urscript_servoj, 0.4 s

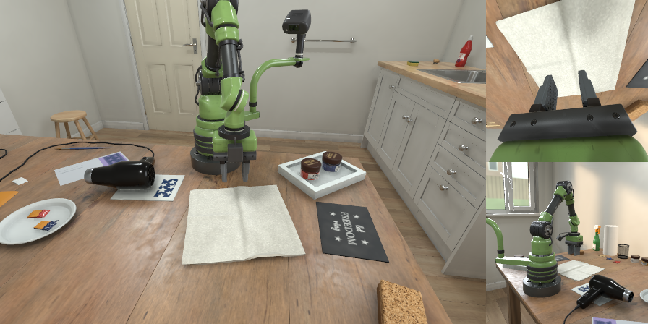R joints 21 37 120 -8 27 6, 258 -100 115, 0 -1 -100, 54 84 -1, 38. Camera 669 -383 424, -70 53 -48, 60 80 0
servoj([0.3639, 0.6400, 2.0904, -0.1390, 0.4764, 0.0982])
rq_move(152)

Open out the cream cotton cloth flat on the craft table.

servoj([0.3122, 0.6520, 1.9925, -0.1474, 0.5744, -0.0195])
rq_move(138)
